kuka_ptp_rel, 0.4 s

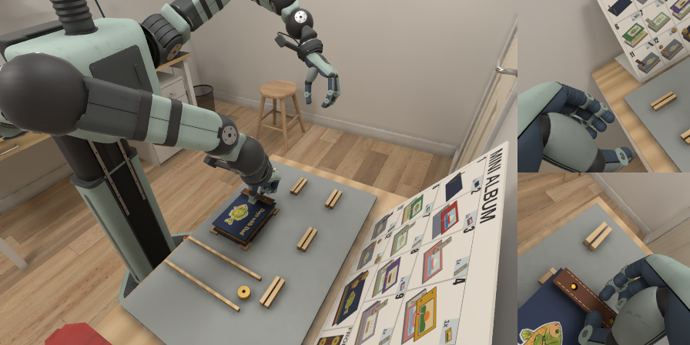R joints 111 18 47 94 20 -24 -81, 466 -22 46, -15 -10 -98, 17 98 -13, 8, tips 14 24 91, 15 52 92, 5 38 54, -8 35 49. L joints 138 54 38 108 28 -11 -33, 533 210 193, -7 -42 -91, -99 16 0, 30, tips 13 -18 104, 18 -61 105, 3 -61 105, -11 -61 102. Torso joints 752. Base. Camera 709 -464 534, -37 68 -63, 91 42 -8

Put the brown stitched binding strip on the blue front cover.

R: PTP_REL {A1 -0.27, A2 -0.13, A3 -0.12, A4 -0.53, A5 0.00, A6 -0.69, A7 0.05}
R: GRIP(0.0)
L: GRIP(30.3)
